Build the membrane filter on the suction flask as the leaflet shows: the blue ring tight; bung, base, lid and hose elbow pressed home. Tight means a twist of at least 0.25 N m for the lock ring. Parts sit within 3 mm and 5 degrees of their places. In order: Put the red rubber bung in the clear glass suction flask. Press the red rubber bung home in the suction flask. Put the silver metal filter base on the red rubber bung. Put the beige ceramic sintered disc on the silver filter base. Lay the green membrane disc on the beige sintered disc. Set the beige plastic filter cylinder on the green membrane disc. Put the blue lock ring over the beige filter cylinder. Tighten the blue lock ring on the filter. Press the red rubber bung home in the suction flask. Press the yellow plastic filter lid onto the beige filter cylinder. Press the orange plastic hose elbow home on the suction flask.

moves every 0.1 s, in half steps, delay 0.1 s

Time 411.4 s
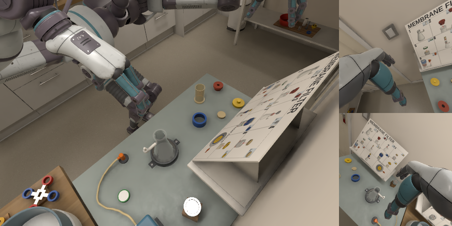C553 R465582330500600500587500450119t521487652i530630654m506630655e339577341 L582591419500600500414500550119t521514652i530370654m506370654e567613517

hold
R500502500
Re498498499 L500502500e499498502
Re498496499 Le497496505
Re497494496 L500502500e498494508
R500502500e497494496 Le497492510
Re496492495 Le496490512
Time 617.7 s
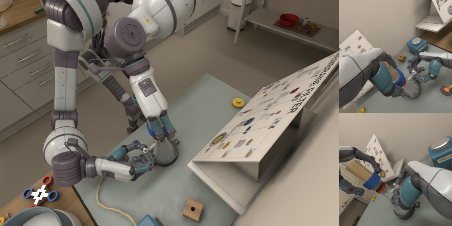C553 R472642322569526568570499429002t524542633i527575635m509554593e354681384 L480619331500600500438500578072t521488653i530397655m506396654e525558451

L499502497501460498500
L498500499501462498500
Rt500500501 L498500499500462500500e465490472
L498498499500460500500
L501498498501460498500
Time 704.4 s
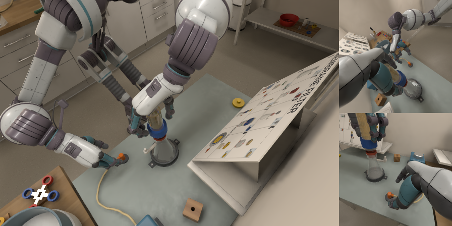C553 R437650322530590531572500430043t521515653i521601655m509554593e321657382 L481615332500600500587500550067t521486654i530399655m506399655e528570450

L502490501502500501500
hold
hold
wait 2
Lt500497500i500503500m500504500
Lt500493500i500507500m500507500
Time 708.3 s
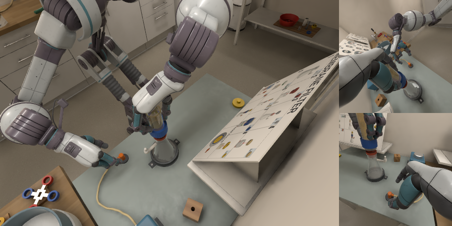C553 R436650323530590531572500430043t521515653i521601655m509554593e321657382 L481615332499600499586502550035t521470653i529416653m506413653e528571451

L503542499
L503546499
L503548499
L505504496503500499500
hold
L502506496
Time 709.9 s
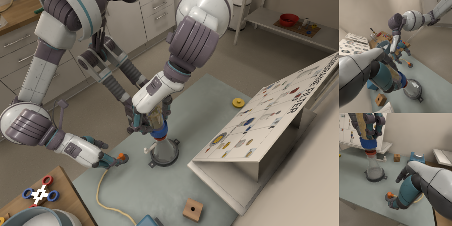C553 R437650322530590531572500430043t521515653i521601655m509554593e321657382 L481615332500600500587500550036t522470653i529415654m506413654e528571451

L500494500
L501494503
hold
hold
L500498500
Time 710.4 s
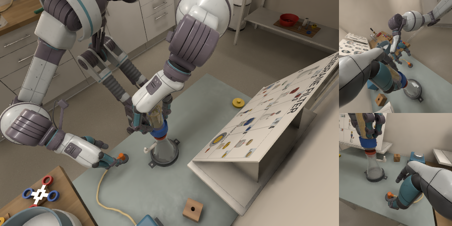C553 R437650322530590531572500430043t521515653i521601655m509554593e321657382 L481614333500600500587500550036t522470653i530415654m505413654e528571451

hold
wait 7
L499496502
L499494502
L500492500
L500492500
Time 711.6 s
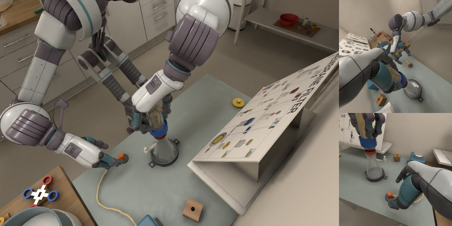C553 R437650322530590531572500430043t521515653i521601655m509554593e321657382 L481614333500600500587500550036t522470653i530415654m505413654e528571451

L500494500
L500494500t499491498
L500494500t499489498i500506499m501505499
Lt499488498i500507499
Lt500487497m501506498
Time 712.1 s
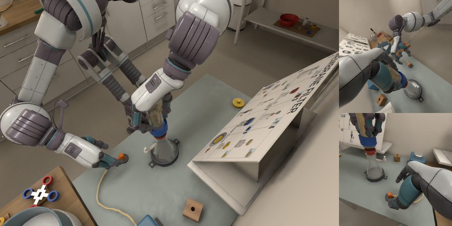C553 R437650322530590531572500430043t521515653i521601655m509554593e321657382 L481612332500600500587500550036t521470653i530415654m506412654e528570451

Lm500506498
hold
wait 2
R504494497504500497500t500498500i500502500
R507488495506500494500
R513480493510500490500 L502500501
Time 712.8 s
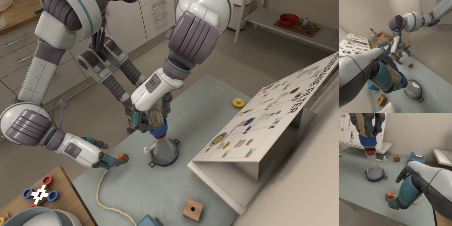C553 R437650322530590531572500430043t521514653i521602655m509554593e321657382 L481612332500600500587500550035t521470653i530415654m506412654e528570451

R516474491512500486500
R521468491516500484500 L503500499
R525464488518502483500 Le498494499
R526462489519502481500 L501502498
R527460487520500479500 L502502501
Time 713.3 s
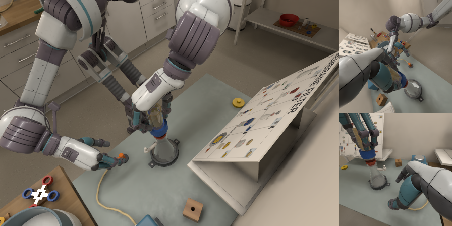C553 R443642320542580543571500430045t521513653i521603655m509554593e327658377 L482613332500600500587500550035t521470653i530415654m506412654e528570451

R527462487520500479500
R530464487520500479500 L500500500t501488497i499507498
R534468491518502480500 L498502499
R537470495518502480500
R541476495520502479500
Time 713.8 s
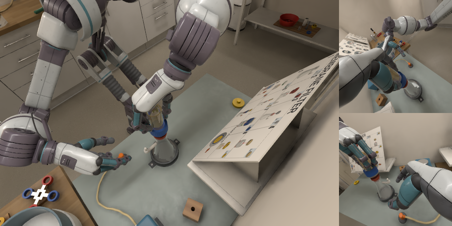C553 R450633318553565554571500430045t521513653i521603655m509554593e333660374 L481613332500600500587500550035t521470653i530416654m506413654e528570451

R545482497520500479500 L502500501
R547488501520500479500
R549492506520502479500 L502502501
R547498514520502479500 L499502502
R547500518518502480500
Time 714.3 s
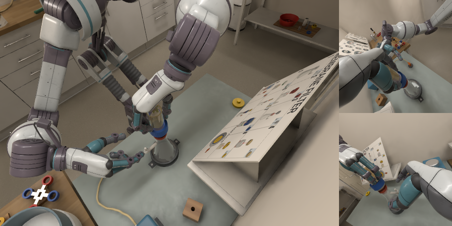C553 R463627318564543564571500429045t521513653i521603655m509554593e345667374 L482614332500600500587500550035t521470653i530416654m506413654e528570451

R546502520513500484500 L498500499
R547502523509500491500
R542508527 L500500500
R537512532501502498500 L502500501
R532512533 L502500501
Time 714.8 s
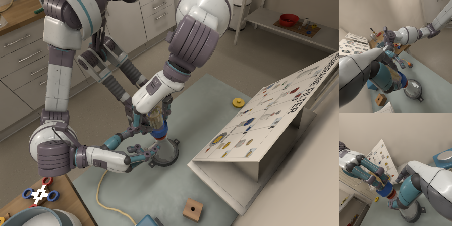C553 R473628324567531567571500430045t521513653i521603655m509554593e350672376 L481614332500600500587500550035t521470653i530416654m506413654e528571450

R529512531 L500500500
R522510523
R516508516e511512506 L500502500
R510504507
hold
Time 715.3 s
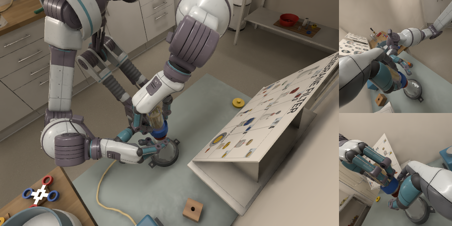C553 R480630330568531567570499429045t521513653i521603655m509554593e352675379 L481615332500600500587500550035t521470653i530416654m506413654e528571450

hold
L500500500
hold
Rt500504500i500497500
R500502500t500507500i500493500
Rt500510500i500490500
Rt500511500i500490500
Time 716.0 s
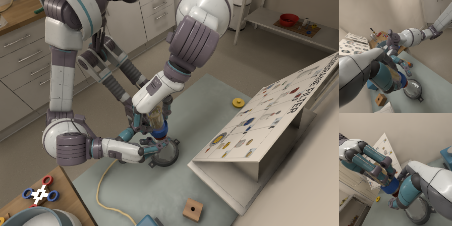C553 R480630330568531567570499429040t521516653i521600655m509554593e353675379 L481615332500600500587500550035t521470653i530416654m506413654e528571450

Rt500505500i500498500
Rt501504499i501494499m500500499
Rt501510498i502486498m500500496
Rt501519496i503477495
Rt501518496i503478495m500500496
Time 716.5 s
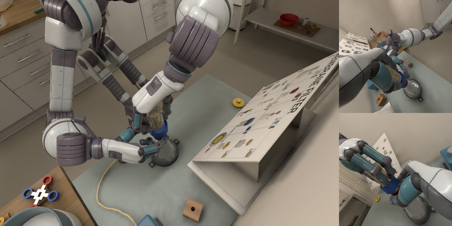C553 R480631330568531567570499429022t522530652i522589654m509555590e353675379 L481615332500600500587500550035t522470653i530416654m506413654e528571450

Rt501519496i503477495m500500496
Rm500500496
R500500500t501518496i503479495m500500496 L502502501
Rt501515497i503482496m500500496
Rt500511498i502485497m500500496
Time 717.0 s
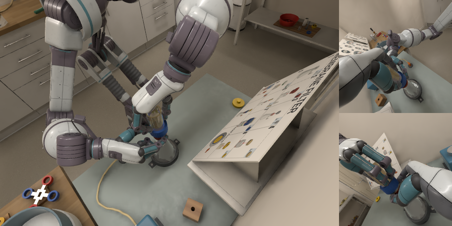C553 R480631330568531567570500429020t522531652i522587655m509555584e353675379 L481615332500600500587500550035t522470653i530415654m506413654e528571451

R500500500t501508498i502488497m500500496 L503502499
Rt500506499i501490498m500501497
Rt500505499i501491498 L502502501
R499500497t500506499
Rt500507499 L502504501
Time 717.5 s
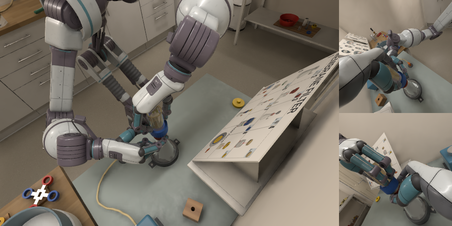C553 R480631330568531567570500429022t522530653i522588654m509556579e353675379 L481615332500600500587500550035t522470653i530415654m506413654e528571451

Ri501490498
Rt500508498
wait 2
R498502499t501515497i503484496m500500501
Rt502522495i504476494
R498504499t502523495
R498506499t501523494i503475493m500500499
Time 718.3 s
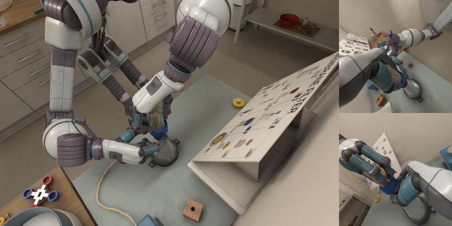C553 R480631330568531567570499429020t522531653i523587654m509556579e353676379 L481615333500600500587500550035t522470653i530415654m506413654e528572451

Rt501522494
R500508500t501520495i503477494 Lt500489498m501507498
R500510500t501519496i503479495
R500512500t501518496
R500514500t500517496i502480495
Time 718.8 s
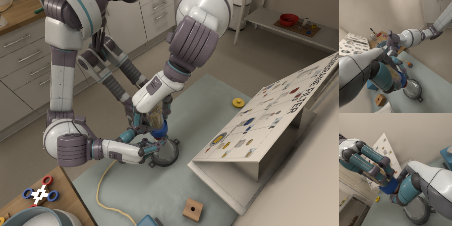C553 R480631330568531566570499429020t523531653i523587655m509556578e353676380 L481615333500600500587500550036t522470653i530415654m506413654e528572451

R500516500t499516496i502481495
R500518500i502481496
R503518499t499515496
R503520499
R503520499
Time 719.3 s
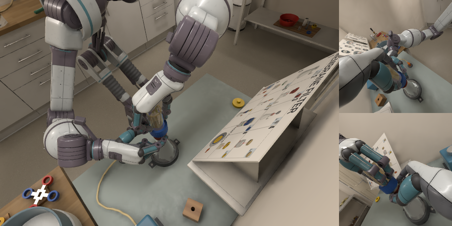C553 R480632330568531566570498429020t525531653i524587655m509556578e353676380 L481615333500600500587500550035t522470653i530415654m506413654e528572451

R500522500i501482496
Rt498515497
R502522501
R503522499
hold
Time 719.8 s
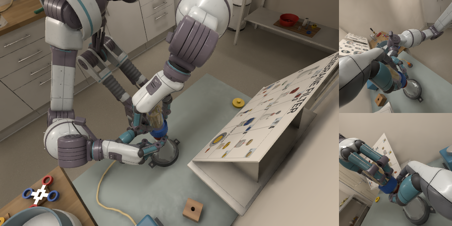C553 R480632330569530566570497429020t526531653i525588655m509556578e353677381 L481615333500600500587500550035t522470653i530415654m506413654e528572451

hold
hold
R502510501t493514497i501482496
R502506501
R502504501
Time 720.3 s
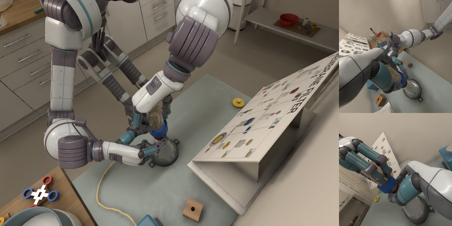C553 R480633330568530567570499429021t529530653i524588655m509556578e353676380 L481615333500600500587500550035t522470653i530415654m506413654e528572451

R502500501
R502498501t495513497i502483496
R502496501
hold
R499498502
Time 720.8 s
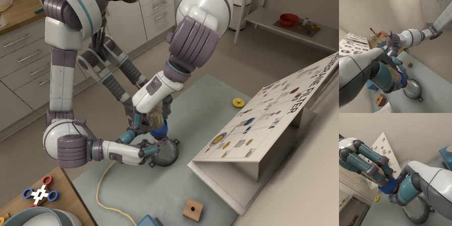C553 R480632330568531567570500429021t526530653i522588655m509556578e353676379 L481615333500600500587500550035t522470653i530415654m506413654e528571451

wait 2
Lt498489498i500508499
Rt498507499i501491499
Rt501500500i500499500
Rt500499500i500501500
hold
Rt499499500
Rt500498500i500500499
Rt500495500i500503499m500500501
Rt498491500i500507499m500499506
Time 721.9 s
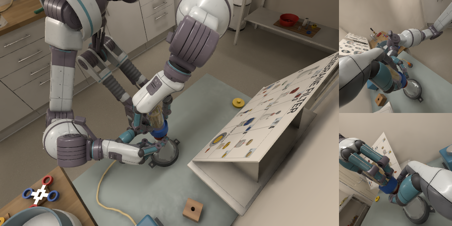C553 R480632330568531567570499429025t526528653i522592655m509556578e353676379 L481615333500600500587500550035t522470653i530416654m506413654e528571451

Rt497489500i500510500m500498509
Rt497491500i500507500m500498509
Rm500500507
Rm500501505
Rt499499500
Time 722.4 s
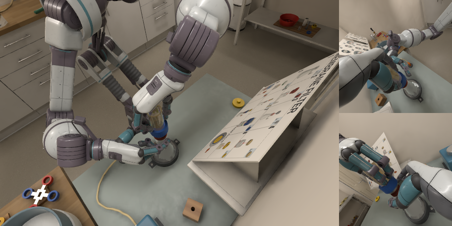C553 R480632330568531567570499429041t522516653i522602654m509554590e353676379 L481615333500600500587500550035t522470653i530416654m506413654e528571451

Rt499499500i500499500
Rm500500501
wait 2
R497500494
R491496488
R481492481
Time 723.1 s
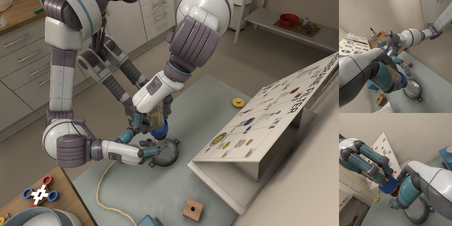C553 R479632329568531567570499429042t521515653i522601654m509554593e353676379 L482615333500600500587500550035t521470653i530416654m506413654e528571451

R475488475
R466486470
R461486467499500502500
R455488469493500510500
R453486473484500516500
